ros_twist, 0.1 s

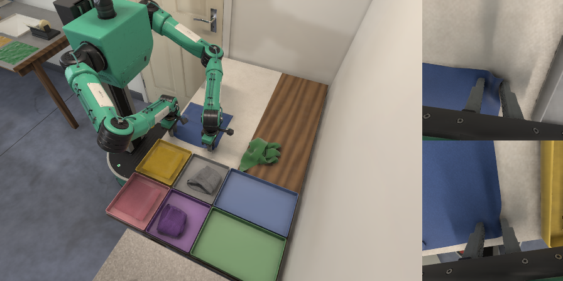R 388 -123 14, 0 0 -100, 1 -100 0, 26. L 607 -123 13, 0 1 -100, 1 -100 -1, 26. Base. Camera 922 -792 1013, -26 56 -79, 90 43 0

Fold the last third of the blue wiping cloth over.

right_twist: {linear: {x: -0.002, y: 0.016, z: -0.004}, angular: {x: 0.00, y: 0.00, z: 0.00}}
right_gripper: {position: 0.022}
left_twist: {linear: {x: 0.003, y: 0.010, z: 0.001}, angular: {x: 0.00, y: 0.04, z: 0.00}}
left_gripper: {position: 0.023}
cmd_vel: {linear: {x: 0.000, y: 0.000}, angular: {z: 0.00}}
